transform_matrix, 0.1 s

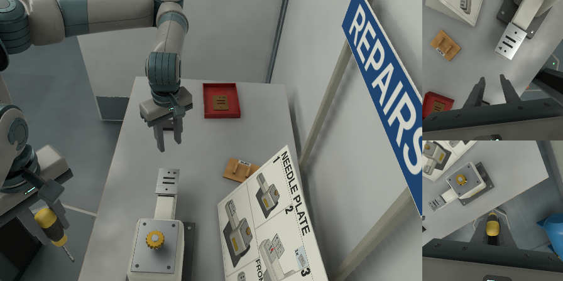R 397 -138 292, 0 0 -100, -42 -91 0, 29. L 469 245 132, 0 0 -100, -63 -78 0, 44. Base. Camera 724 -343 870, -15 64 -75, 96 27 4
right matrix: 0.905 -0.425 0.000 0.397 -0.425 -0.905 0.000 -0.138 0.000 0.000 -1.000 0.292; gripper: 0.029
left matrix: 0.778 -0.628 0.002 0.469 -0.628 -0.778 -0.002 0.245 0.003 0.000 -1.000 0.132; gripper: 0.044
base: 0.000 0.000 0.000

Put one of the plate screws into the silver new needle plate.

right matrix: 0.905 -0.425 0.000 0.397 -0.425 -0.905 -0.001 -0.138 0.001 0.001 -1.000 0.292; gripper: 0.000
left matrix: 0.867 -0.499 0.002 0.461 -0.499 -0.867 -0.002 0.271 0.002 0.001 -1.000 0.128; gripper: 0.042
